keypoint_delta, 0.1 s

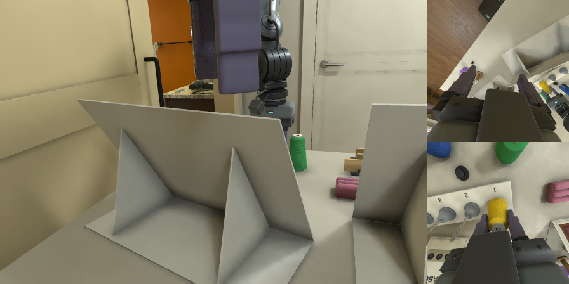R 125 265 691, 0 100 0, 93 0 -36, 43. L 5 25 275, 0 100 0, -21 0 98, 94. Base. Camera 355, -2 31 95, 100 6 0

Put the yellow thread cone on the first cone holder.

R500500500477500509524500491 L500500500 B500500500
